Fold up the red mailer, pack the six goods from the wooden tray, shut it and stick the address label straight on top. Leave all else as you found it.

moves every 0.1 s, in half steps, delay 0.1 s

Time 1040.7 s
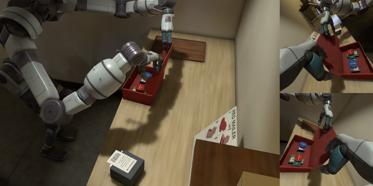C542 R515729544507599514570485570065t521515653i530601654m506601655e408741482 L540729614496599485487515598063t522482653i530399654m506399654e474729722

R461466477525526538500m500501500 L483466541505474544500t499503500
R478480486516516524500m500499500 L491480526502484528500
R494494495505506510500m500499500
hold
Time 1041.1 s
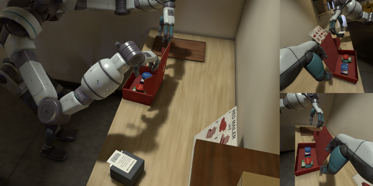C542 R509724541492596526581491559065t521515653i530601654m506601655e407739481 L537724620478596484473509596065t521485653i530399654m506399654e474727723

R500500500
hold
hold
L498500499
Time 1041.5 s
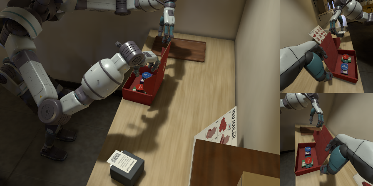C542 R509724541491596526580491559065t521515653i530601654m506601655e407739481 L537724620478596484473509596065t521485653i530399654m506399654e474726723

R503500500 Le500494506
hold
hold
hold
